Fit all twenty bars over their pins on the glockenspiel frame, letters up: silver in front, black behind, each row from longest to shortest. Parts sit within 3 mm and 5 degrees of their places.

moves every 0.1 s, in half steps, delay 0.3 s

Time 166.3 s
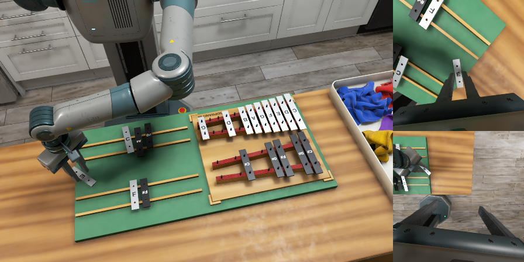C555 R334649395500600500400500494128e288572466 L402725368500600500444500417028e480648399

hold
L503498501500500500472
hold
hold
hold
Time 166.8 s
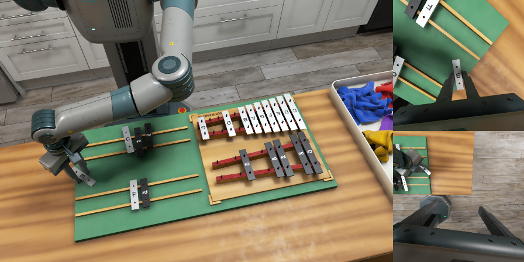C555 R334649395500600500400500494128e288572466 L402727368500600500444500417021e480649399

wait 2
L502476504
L506452506
L527426512
L553416521
L584426534500504500500e589452508
L608446544500512500500
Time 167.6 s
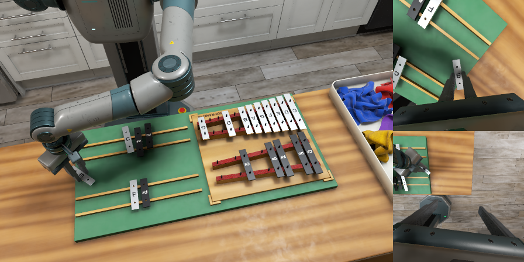C555 R334649395500600500400500494128e288572466 L402722368500600500444500417021e482646399

L623468549502520499500
L630480550502526499500
L634490550502530499500
L637496551502532499500e631500545
L637498551502532499500e632500553
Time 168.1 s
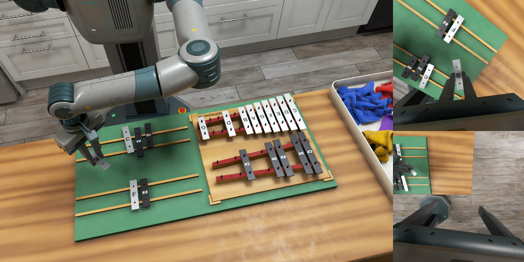C555 R335649395500600500400500494128e288573466 L425709376500600499436499423021e506638403

L637500551504532498500e623500558
L634500550504532498500e623504567
L633498548502532499500e618504575
L632500549502532499500
L630500550502532499500
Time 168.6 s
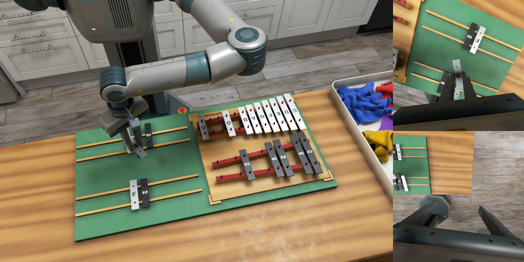C555 R335649395500600500400500494128e288572466 L454709387500600499420499440021e535638415

L630500554501532497500
L630498554501532497500
L630498554502532499500
L630498550502532499500e588502616
L625502546502526499500
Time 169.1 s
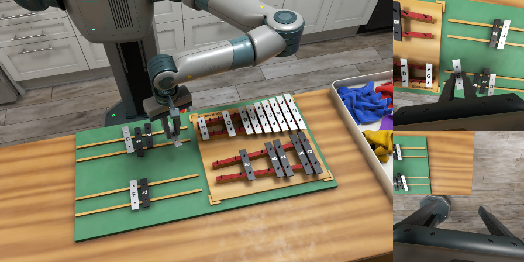C555 R335649395500600500400500494128e288572466 L483709398500600499408499462021e559640435

L616504542499520498500
L591512533499512498500
L563518523
L532516512
hold
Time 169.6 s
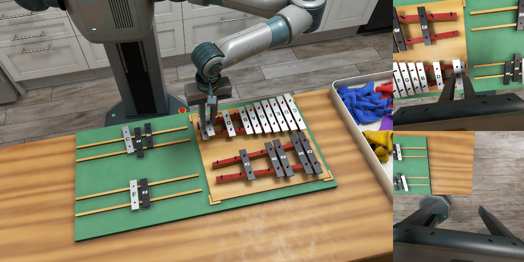C555 R335649395500600500400500494128e288573466 L507709407499600499402499479021e576642460

hold
hold
hold
hold
hold
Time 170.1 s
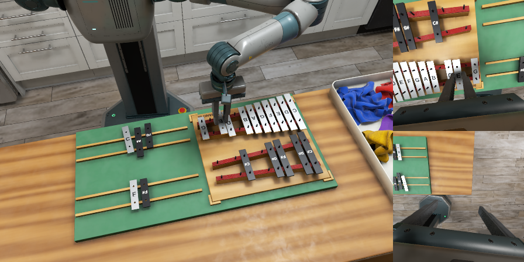C555 R335649395500600500400500494128e288572466 L513712409500600499402500480021e578643464

hold
L498498501
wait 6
L497500504
L498502505
L498504505
L500506504
L499510503
L499512503
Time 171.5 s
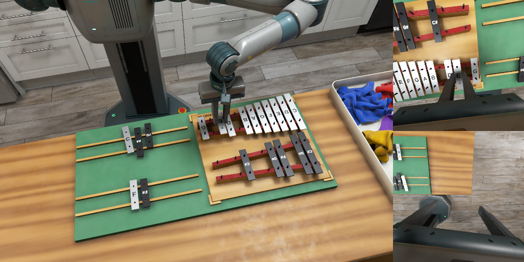C555 R335649395500600500400500494128e288573466 L512712409500600499402500480021e578643464

L499516503
L498516501
L498512501
hold
hold
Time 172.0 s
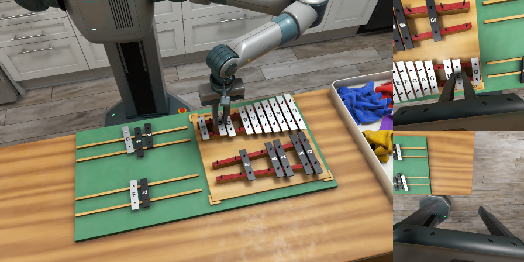C555 R335649395500600500400500494128e288573466 L512716409500600499402500480021e578644464

hold
L499498503500500500515
L499498503500500500507
hold
hold
hold
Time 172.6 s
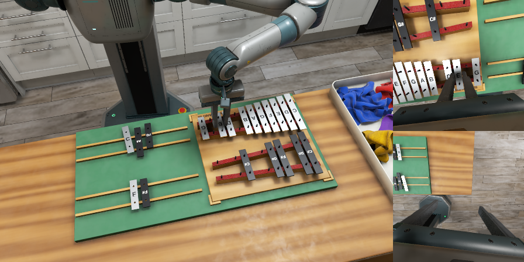C555 R335649395500600500400500494128e288573466 L512716409500600499402500480036e578645463

hold
L498490501
L498482501
L491472500
L484468500500504500500
L467472498500520500500
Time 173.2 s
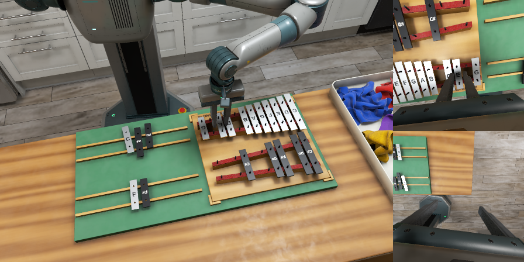C555 R335649395500600500400500494128e288572466 L512715409500600499402500480028e578644463

L451480497500542500500e479484457
L436488496500572500500
L429492495500594500500
L425496496500608500500
L424498494500614500500
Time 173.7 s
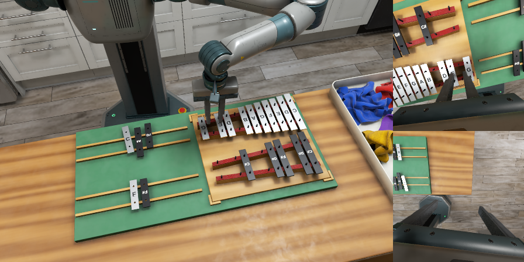C555 R335649395500600500400500494128e288573466 L503710408500600499400500510028e574641457

L424498494500616500500e454494432
L424498494500616500500
L425498496500614500500
L426498497500614500500
L426500495500614500500
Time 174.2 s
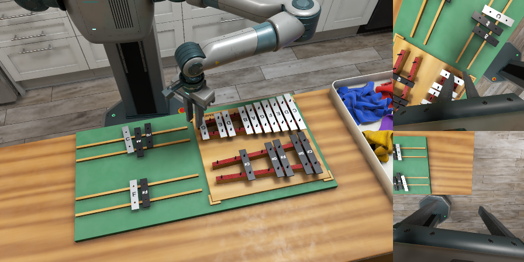C555 R335649395500600500400500494128e288573466 L488710406500600500436500577028e565640442

L426502495500616500500
L427504492500616500500e441504441
L427506492498616501500e438500445
L427508492498614501500
L428514494498614501500
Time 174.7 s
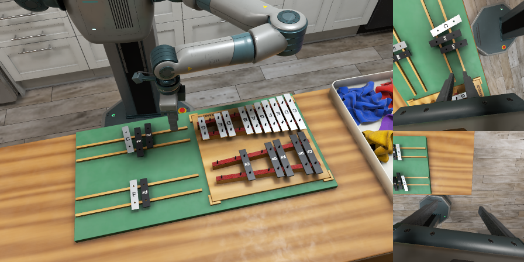C555 R335649395500600500400500494128e288572466 L470711404500600500527500596028e553641428

L433518493500614500500
L439524497500612500500
L453526498500596500500
L466528500498574501500
L482526501499544503500
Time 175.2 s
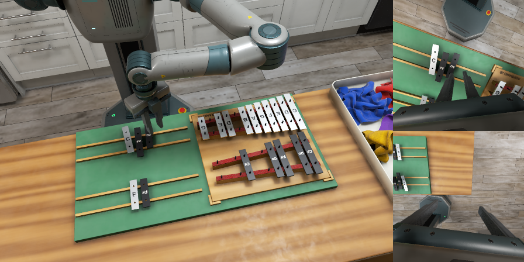C555 R335649395500600500400500494128e288572466 L456714403501600500587499550028e540643417

L491522500
L497512499500506500500
L500504500500502500500
L501500502
hold
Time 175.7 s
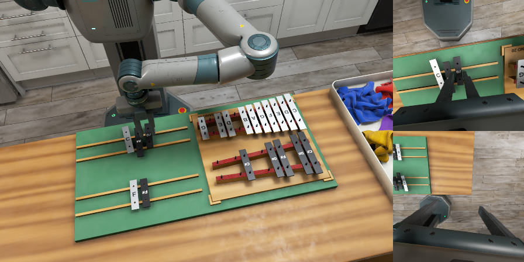C555 R335649395500600500400500494128e288572466 L452719402500600500598500518028e535647415

hold
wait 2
L504498503e503492501
hold
hold
L502498504
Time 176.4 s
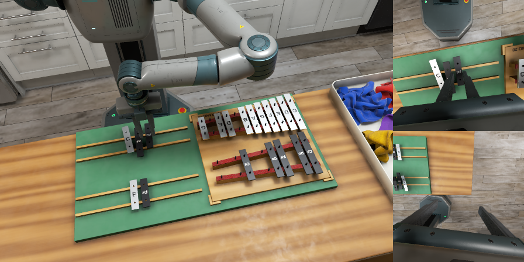C555 R335649395500600500400500494128e288572466 L452720402500600500599500517028e536647415

hold
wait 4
L511510503
L518520504
L518528504
L511526503
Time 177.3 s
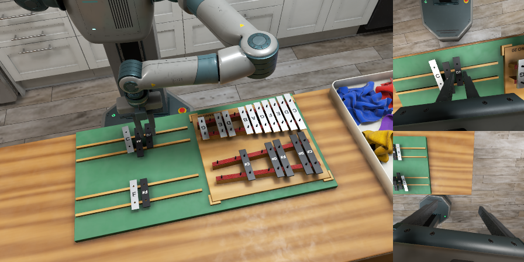C555 R334649395500600500400500494128e288572466 L453721403500600500599500517028e536646415

hold
L504512503
L506512503
L509512504
L511512503
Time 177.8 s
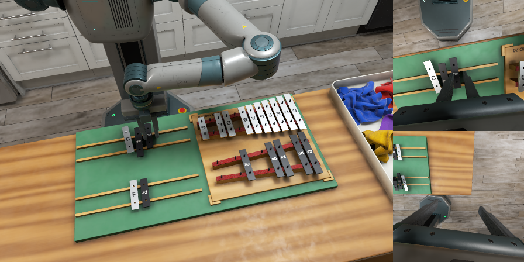C555 R334649395500600500400500494128e288572466 L454723403499600500599501517028e538649417

L511510503
L511500503
L507488505
L495480507
L482476512
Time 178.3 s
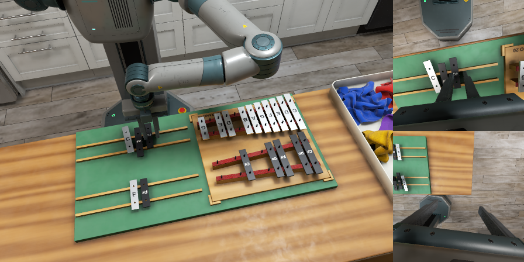C555 R334649395500600500400500494128e288572466 L455723403499600500599501517028e539649418

L481482511
hold
hold
hold
hold
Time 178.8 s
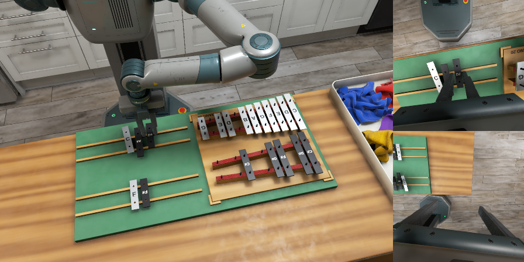C555 R334649395500600500400500494128e288572466 L453720404500600500599500517028e537647416

hold
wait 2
L504506503
L505514502
L504520503
L504520503
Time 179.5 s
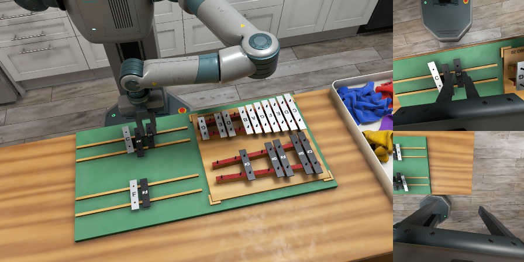C555 R335649395500600500400500494128e288572466 L453720404500600500599500517028e537647416

L502514504
hold
L501502502
L501500502
hold
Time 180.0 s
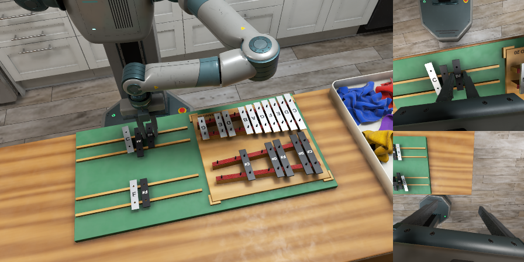C555 R335649395500600500400500494128e288572466 L453724404500600500599500517028e537649416

L501498502500500500472
hold
hold
hold
hold
hold
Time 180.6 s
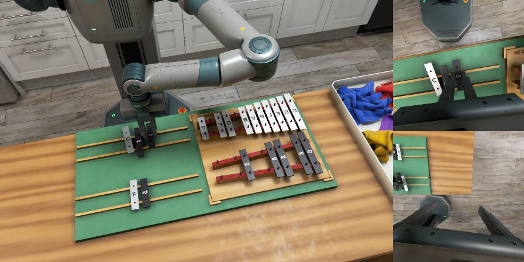C555 R335649395500600500400500494128e288572466 L453724404500600500599500517021e537649416

L501486502
L503474501
L508456498
L519448492500496500500
L537446484500480500500
L555452475500458500500
L570462469500428500500
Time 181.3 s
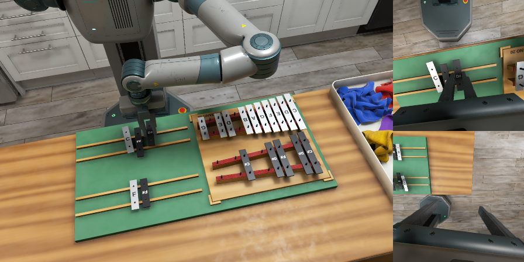C555 R334649395500600500400500494128e288572466 L455717403500600500598500519021e538646417

L577472465500406500500e555480543
L580482463500392500500
L582488462500386500500
L582490462499386498500
L584492461499386498500
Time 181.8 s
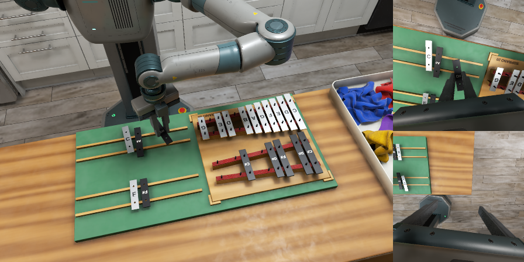C555 R335649395500600500400500494128e288573466 L469710397500600500575500566021e549641425

L584494461499386498500e539498538
L585496460500384500500e537494539
L584498461500384500500
L582498462500384500500
L581496460499386498500
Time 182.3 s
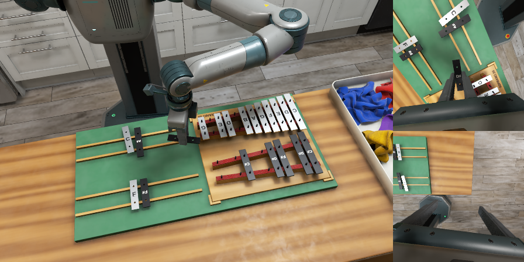C555 R335649395500600500400500494128e288572466 L487709388500600500497500600021e558640434

L581496460499386498500
L584498461499386498500e515496519
L582498462500386500500
L580498463500386500500
L577500465499388498500
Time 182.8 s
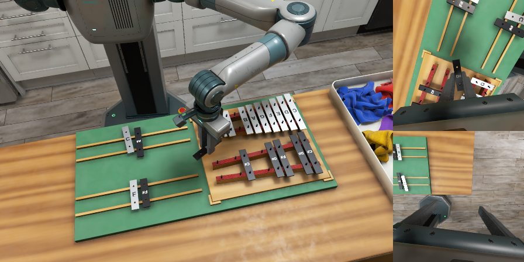C555 R335649395500600500400500494128e288573466 L507709378500600500416500555021e564641440

L569504467499404498500
L557506471499426498500
L540510481497456499500
L524512489
L512510498
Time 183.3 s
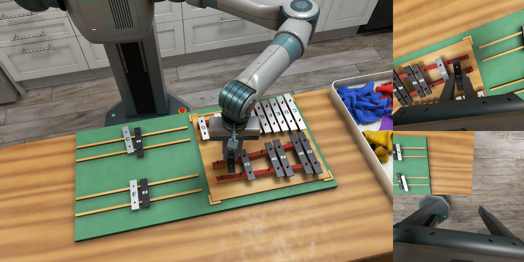C555 R335649395500600500400500494128e288573466 L521710371500600500401500489021e566641443

L504504500500498500500
hold
hold
L499498503
hold
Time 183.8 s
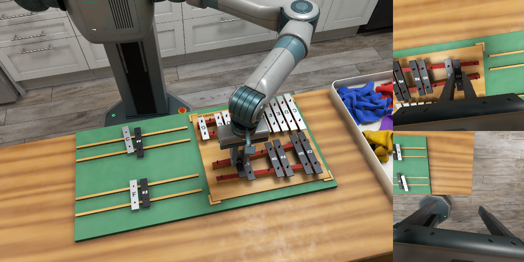C555 R335649395500600500400500494128e288573466 L524712369500600500402500480021e566642444

hold
hold
L498498501
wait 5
L499502503e499496498
L501506502500502500500
L500510500
L500516500
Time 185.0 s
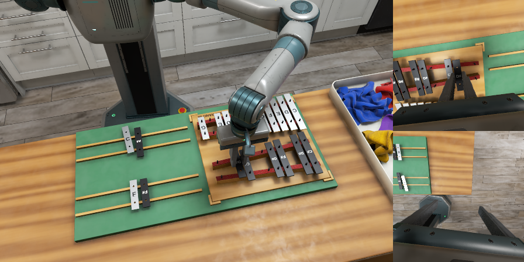C555 R335649395500600500400500494128e288572466 L524712369500600500402500480021e566642444

L498516501
L499516503
L499512503
hold
hold
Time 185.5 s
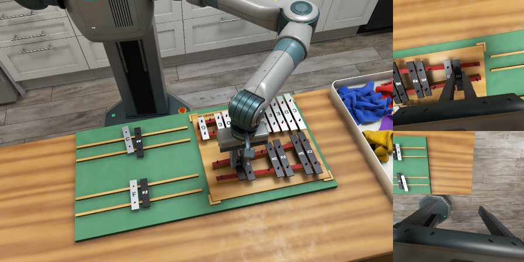C555 R335649395500600500400500494128e288571466 L524715369500600500402500481021e566643443

hold
L499498503500500500514
L498498501500500500507
hold
hold
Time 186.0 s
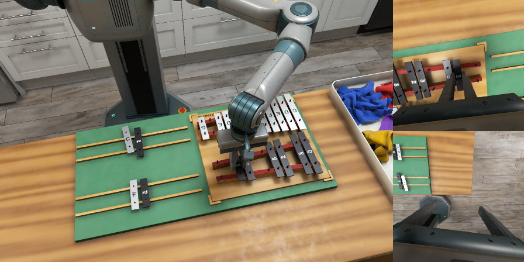C555 R335649395500600500400500494128e288571466 L524716369500600500402500481035e566644444

L499498503
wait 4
L499484503
L496470505
L478462510
L455464518500504500500
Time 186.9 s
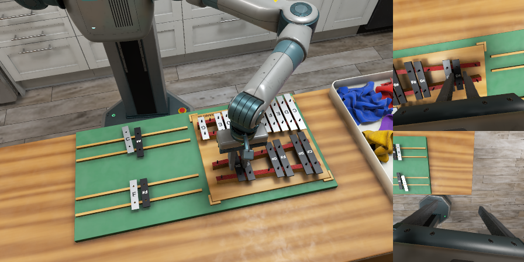C555 R335649395500600500400500494128e288571466 L524715369500600500402500481028e566643443

L428474526500518500500
L410484531500540500500
L403494535500568500500e477498470
L400500534500590500500
L400500534500604500500
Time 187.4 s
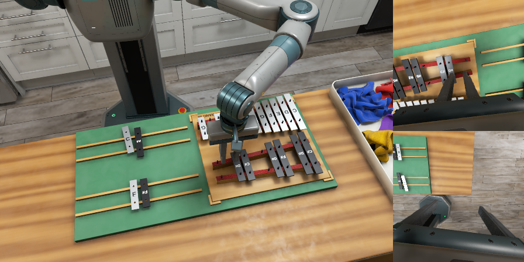C555 R335649395500600500400500494128e288571466 L513710373500600500400500491028e565641441

Re503500496 L397500533500608500500e463498457
L397496533500610500500e461494458
L400496534500610500500e455492454
L402496537500610500500
L404494537500610500500
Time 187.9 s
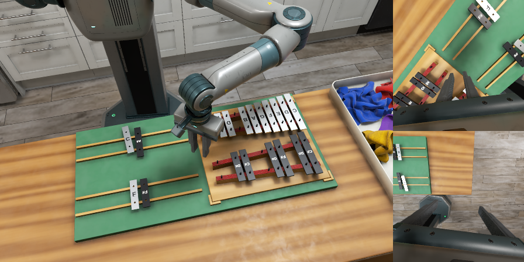C555 R335649395500600500400500494128e288571466 L491710380500600499421501561028e558641433

L404496537500610500500
L404500537502610499500
L402502537502610499500
L402502537500608500500e432504451
L400504538501610502500e431500453
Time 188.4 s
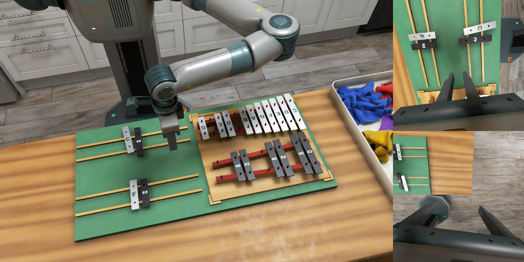C555 R335649395500600500400500494128e288572466 L470709387500600499493501600028e547641423

L402506537501610502500
L404514537500610500500
L408520532500606500500
L420530528500590500500
L436534524501570502500
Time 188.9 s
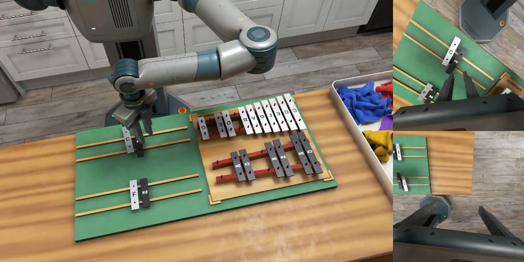C555 R335649395500600500400500494128e288572466 L446711395500600499575500566028e531641412

L459536518501542502500
L479532511
L492522507
hold
L501502502498500501500
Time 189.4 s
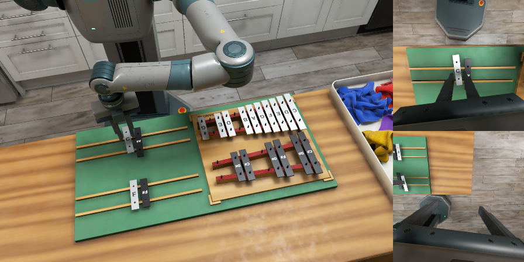C555 R334649395500600500400500494128e288572466 L435718399500600500595500531028e519646407

hold
hold
hold
hold
hold
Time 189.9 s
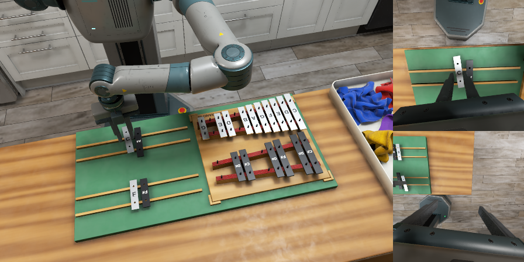C555 R334649395500600500400500494128e288572466 L434720399500600500595500531028e519647407

hold
L503498501
hold
L504498500
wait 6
L493508499
L487518498
L487526498
L495526498
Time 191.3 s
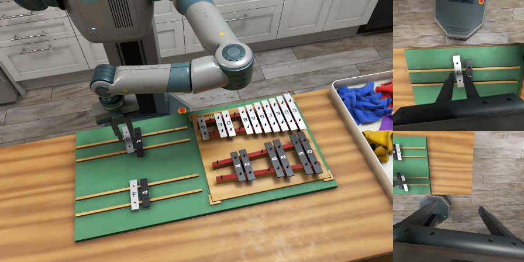C555 R335649395500600500400500494128e288572466 L434720399500600499595500531028e519648407

L497516499
hold
L497510499
L495510498
L493510499
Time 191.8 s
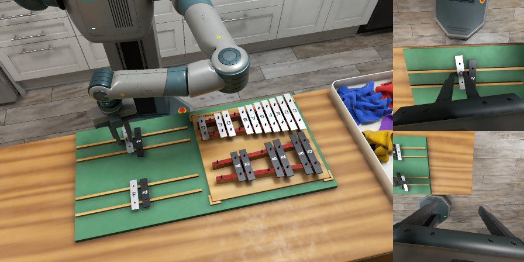C555 R335649395500600500400500494128e288572466 L433723398501600500595500531028e517650406

L493508499
L496498500e500494500
L498488501
L507480508
L513476516
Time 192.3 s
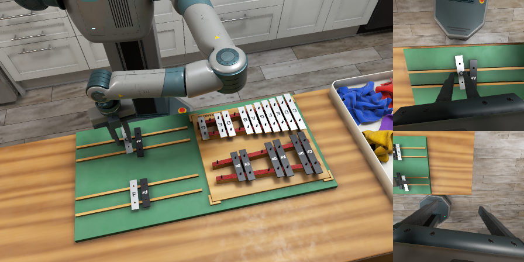C555 R334649395500600500400500494128e288572466 L432723398501600500595499531028e515649405

L513480516
L508490511
hold
hold
hold
